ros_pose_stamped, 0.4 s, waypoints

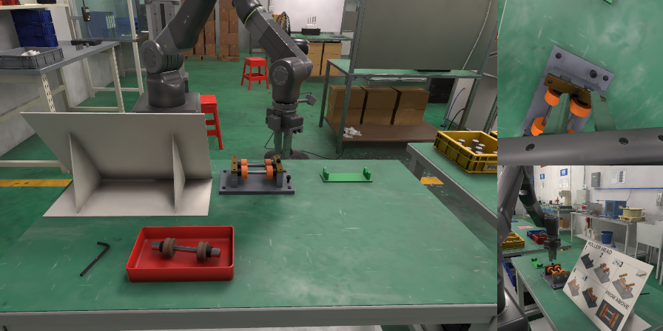R 511 363 112, 0 0 -100, 91 42 1, 27. Base. Camera 1335 141 504, -88 13 -46, 14 99 2
pose: {position: {x: 0.5108, y: 0.3633, z: 0.1117}, orientation: {x: 0.538, y: 0.843, z: 0.003, w: 0.001}}
gripper: {position: 0.0270}
base: {forward: 0.0000, left: 0.0000, turn_left: 0.000}

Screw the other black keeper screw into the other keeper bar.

pose: {position: {x: 0.5156, y: 0.3687, z: 0.1137}, orientation: {x: 0.159, y: 0.987, z: 0.006, w: 0.001}}
gripper: {position: 0.0234}
base: {forward: 0.0000, left: -0.0001, turn_left: 0.000}
